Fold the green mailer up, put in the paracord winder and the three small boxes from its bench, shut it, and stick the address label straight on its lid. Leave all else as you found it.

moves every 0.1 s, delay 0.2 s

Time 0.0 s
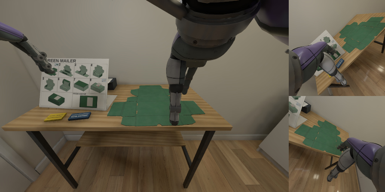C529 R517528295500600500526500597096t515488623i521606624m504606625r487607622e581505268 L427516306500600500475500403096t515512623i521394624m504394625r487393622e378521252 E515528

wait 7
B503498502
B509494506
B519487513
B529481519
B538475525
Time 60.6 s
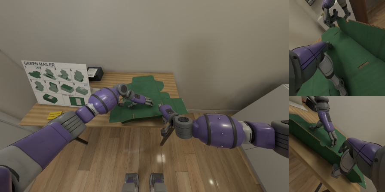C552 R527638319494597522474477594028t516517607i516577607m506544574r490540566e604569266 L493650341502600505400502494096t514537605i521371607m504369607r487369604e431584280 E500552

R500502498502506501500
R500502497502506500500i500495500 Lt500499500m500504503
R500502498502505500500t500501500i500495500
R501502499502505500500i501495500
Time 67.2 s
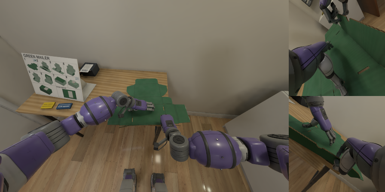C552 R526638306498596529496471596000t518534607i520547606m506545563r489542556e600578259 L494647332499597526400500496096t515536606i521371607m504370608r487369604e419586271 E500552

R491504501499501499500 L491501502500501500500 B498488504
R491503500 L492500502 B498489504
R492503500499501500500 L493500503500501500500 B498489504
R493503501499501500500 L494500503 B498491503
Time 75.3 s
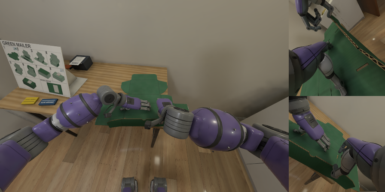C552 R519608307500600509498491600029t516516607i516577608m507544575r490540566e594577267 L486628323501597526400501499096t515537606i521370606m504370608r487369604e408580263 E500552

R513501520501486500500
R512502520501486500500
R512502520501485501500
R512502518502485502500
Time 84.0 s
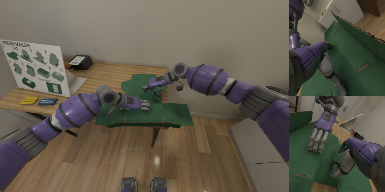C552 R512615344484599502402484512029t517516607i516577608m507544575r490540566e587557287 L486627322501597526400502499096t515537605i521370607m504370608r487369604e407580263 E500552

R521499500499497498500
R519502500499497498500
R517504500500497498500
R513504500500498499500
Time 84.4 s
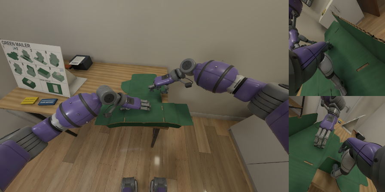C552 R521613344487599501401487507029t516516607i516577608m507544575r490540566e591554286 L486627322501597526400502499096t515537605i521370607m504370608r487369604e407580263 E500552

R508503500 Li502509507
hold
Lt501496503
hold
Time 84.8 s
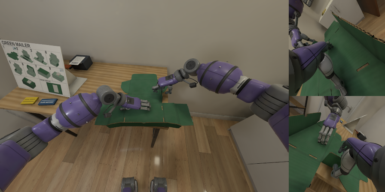C552 R526614344488599501401488504029t516516607i516577608m507544574r490540566e593555284 L486627322501597526400502499096t515537605i521370607m504370608r487369604e407580263 E500552

Li502509505
Rm499500500
Rt501500501i500501502
Rt502496508i499507510
Rt503487515i499517516
Rt498477515i499521513m501500500 Lt502497503
Rt499478508i501515506 Li501509505
Rt498486501i501509500
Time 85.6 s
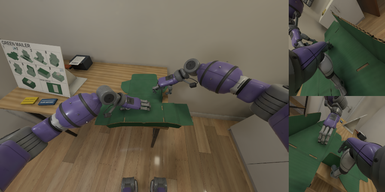C552 R526614344488599501401488504039t518511616i515587619m506544574r490540566e593555284 L486627322501597526400502499096t515537605i521370607m504370608r487369604e407580263 E500552

Rt499494498
hold
hold
R501498502500498497500t500508501i500496501 Li502509506
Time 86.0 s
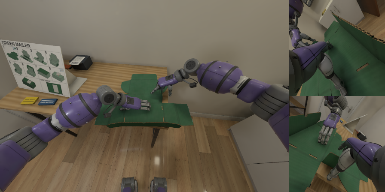C552 R525614344488599501401488504070t516489623i515605624m507544574r490540566e593555284 L486627322501597526400502499096t515537605i521370607m504370608r487369604e407580263 E500552

R503496503500497493500t500514502i500491502
R503494504500497491500t500517501i500488501
R503494503499498492500t500514500i500493499
R502496503499499495500t500512500i500496498
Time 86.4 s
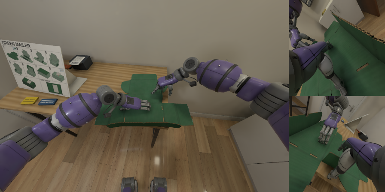C552 R526613344492600501400492502060t515496624i515598626m507544574r490540566e592553286 L486627322501597526400502499096t515537605i521370607m504370608r487369604e407580263 E500552

Rt500513500i500494499
R500500501t500513500i500489500
Rt500510500i500487500
Rt500508500i500488500
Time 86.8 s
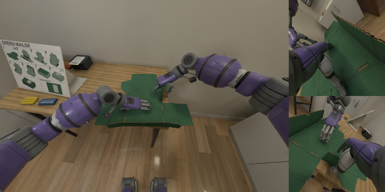C552 R527612345500600500400500500038t515513624i515588625m507544574r490540566e590551288 L486627322501597526400502499096t515537605i521370607m504370608r487369604e407580263 E500552

Rt500508500i500488500
Rt500501500i500495500
Rt500502500i500495500
Rt500503500i500495500
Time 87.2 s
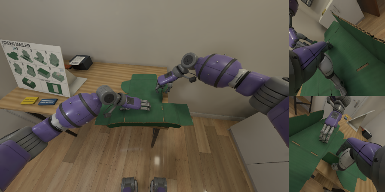C552 R527611345500600500400500500018t515525624i515572625m507544574r490540566e590551288 L486627322501597526400502499096t515537605i521370607m504370608r487369604e407580263 E500552

hold
Rt500504500i500495500
Rt500504500i500495500
Rt500504500i500495500
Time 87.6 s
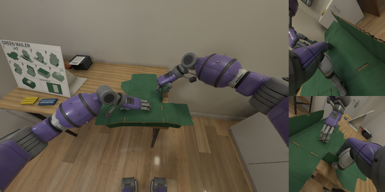C552 R527611345500600500400500500012t515528624i516566626m507544574r490540566e590551288 L486627322501597526400502499096t515537605i521370607m504370608r487369604e407580263 E500552

Rt499504500i500494500
Rt500504500i501494500 Li503509506
Rt500505500i501494500
Rt500505500i501494500
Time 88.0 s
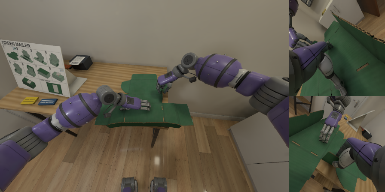C552 R527611345500600500400500500004t515533624i516560626m507544574r490540566e590551288 L486627322501597526400502499096t515537605i521370607m504370608r487369604e407580263 E500552

Rt500505500i501494500
Rt500505500i500496499
Rt500507498i501491497
Rt503524489i504477489m500500498r500500498
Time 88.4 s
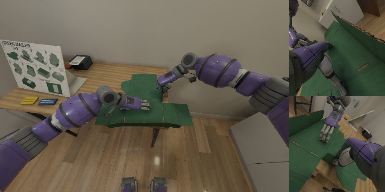C552 R527611345500600500400500500000t515538625i517554626m507544574r490540566e590551288 L486627322501597526400502499096t515537605i521370607m504370608r487369604e407580263 E500552

Rt506539478i508465478m500500497r500500497 Lt502496503
Rt507543473i509462473m500500497r500500497
Rt506542474i509460472m500500497r500500497 Li502509506
Rm500500497r500500497
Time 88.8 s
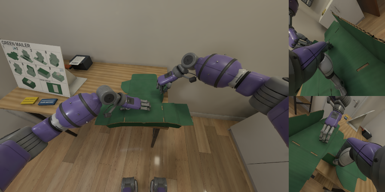C552 R527612345500600500400500500000t515539624i517551625m507544572r490540564e590551288 L486627322501597526400502499096t515537605i521370607m504370608r487369604e407580263 E500552

R500499499502500500500m500500497r500500497
R500498497504500500500t506540475m500500497r500500497
R501497493505500499500 Lt502497503
R500496491506500499500m500500497r500501498
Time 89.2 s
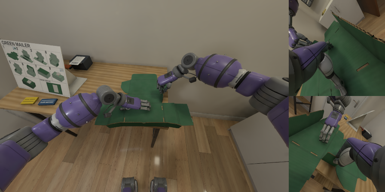C552 R527611345500600501400500500000t515541624i517551626m507544568r490540560e591551287 L486627322501597526400502499096t515537605i521370607m504370608r487369604e407580263 E500552

R500495488508500500500
R500495485509500500500e520493486
R500496483509499500500m500501498r500501499
R499497482509499500500 Li500509506
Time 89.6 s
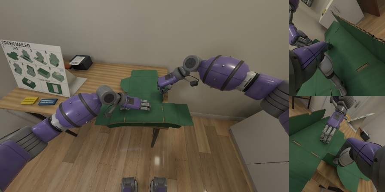C552 R527610342500599511400500501000t515541624i517552626m507544565r490541558e597550283 L486627322501597526400502499096t515537605i522370607m504370608r487369604e407580263 E500552

R499498481509501499500
R498499480509502498500i510458471r500501499 Li497509506
R496502479508504496500
R494504480508506495500 Li496510506
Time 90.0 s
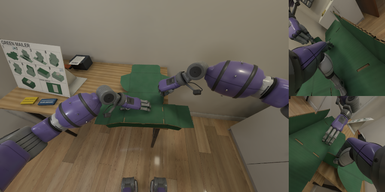C552 R528608336501597525400501501000t515541624i517552626m507545563r490542557e604547277 L487627322502597526400502500096t515537606i524370607m504370608r487369604e407580263 E500552

R492508480508509494500 Li496510506
R491511481508512495500 Li496510506
R491513482508514496500t508538477 Lt504497502i496510506
R492515484509515497500
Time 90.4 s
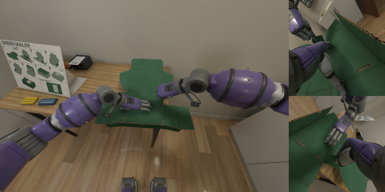C552 R526608330510592538401506511000t514542623i516553626m507545563r490543556e607547274 L487627322502597526400502501096t514537606i523370607m504370608r487369604e407580263 E500552

R493516487509514499500t509536478i511455469 Li496510506
R494517489508514501500t508537477i510456470
R495517491507512503500
R496517493505511504500 Li499510507
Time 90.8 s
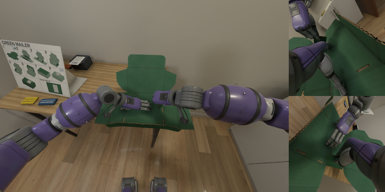C552 R523610325521585548405506531000t512544622i516554626m507545563r490543556e605556272 L487627322502597526400502501096t514536605i521370607m504370608r487369604e407580263 E500552

R498516496503507503500 Lt505498502
R499515498501504501500
R500513499500502500500 Li500510506
Lt505498501
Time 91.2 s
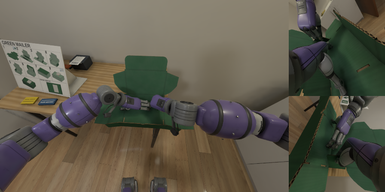C552 R521613322525581553411497545000t510545622i516555626m507545563r490543556e603565268 L487627322502597526400502500096t514536606i520370607m504370608r487369604e407580264 E500552

Lt505499501
Li500510505
hold
R502512500499499500500e501499499 Lt505499501
R501513498501499499500 Li500510506
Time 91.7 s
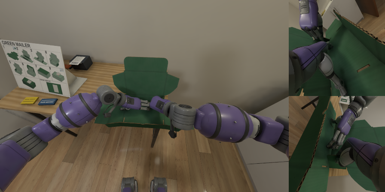C552 R521613321526580554412496547000t510545622i516555626m507545563r490543556e602567268 L487627322502597526400502500096t515537605i520370607m504370608r487369604e407580264 E500552

R501514497503500499500 Lt505499501
R501514497504500499500 Li501510506
R502514497504500499500
R502514497503499499500
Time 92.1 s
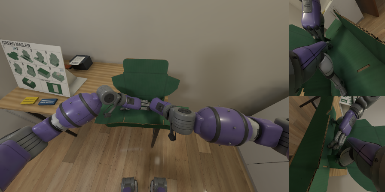C552 R520614320526577559412494547000t510545622i516556626m507545563r490543556e602567267 L487627322502597526400502500096t515537605i520370607m504370608r487369604e408580264 E500552

R501514498503499499500
R501514499503499499500
R501513500 Lt504499500
hold
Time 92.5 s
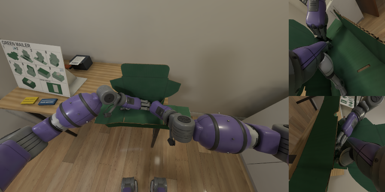C552 R520616319526571565412490546000t511545622i516556627m507545563r490543556e602571264 L487627322502597526400502500096t515537605i521370607m504370608r487369604e408580264 E500552

hold
L490499499498499502500t501495505i500508506m500504504r500505504
L484490497497500502500t501489509i500511509m500510508r500510509
R502510501498500499500 L481482496t500489510i501511509m500512510r500512510
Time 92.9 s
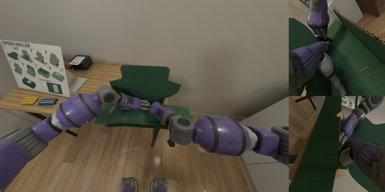C552 R520616319526570567412489546000t511545622i516556627m507545563r490543556e602572262 L486627322502597526400502500096t515537605i521371607m504370608r487369604e407580264 E500552

L483479496498500500500t499492507i501510508m500512509r500512509
L484484495495495500500t499494504i500511507m500512508r500513508
L483488495493490499500t500495502i500512507m500513506r500513507
L483491494491487499500t500496502i500512506m500513504r500513504
